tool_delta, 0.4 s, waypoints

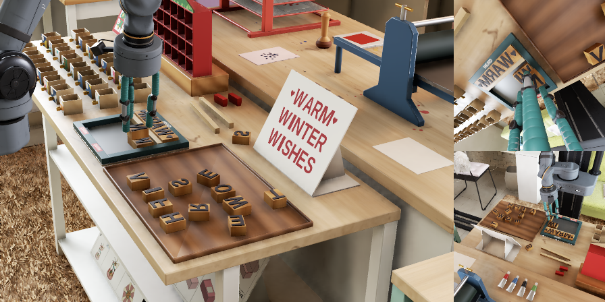R -196 684 1542, -9 98 18, 46 20 -86, 47. Base. Camera 766, 1 44 90, 100 -1 0

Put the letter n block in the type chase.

R515426514501501504496 B500500500
